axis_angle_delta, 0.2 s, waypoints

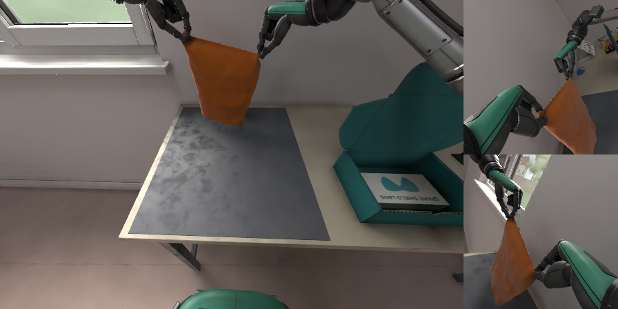R 688 -44 259, 21 38 -90, 71 57 41, 0, tips 13 41 124, 17 49 125, 6 45 63, -11 43 56, -22 42 51. L 687 157 296, 25 -36 -90, -52 73 -44, 0, tips 17 -42 123, 17 -54 124, 7 -45 63, -10 -43 56, -22 -42 51. Base. Head 3 34. Camera 190 5 396, 67 5 -74, 6 -100 -1

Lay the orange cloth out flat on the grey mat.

right position: 3.0 0.5 1.4; rotation: -0.61 -0.72 0.34 8.5; thumb: 0.7 3.6 -2.0; index: 0.8 -3.4 -2.2; middle: 0.0 0.0 0.0; ring: 0.0 0.0 0.0; little: 0.1 -0.1 0.1
left position: 2.8 1.1 -1.7; rotation: 0.26 0.08 0.96 4.6; thumb: 0.2 -2.9 -1.6; index: 0.6 2.8 -1.6; middle: 0.0 0.0 0.0; ring: 0.1 0.0 0.0; little: 0.1 0.0 0.0
base: 0.0 0.0 0.1
head: 0.1 0.0
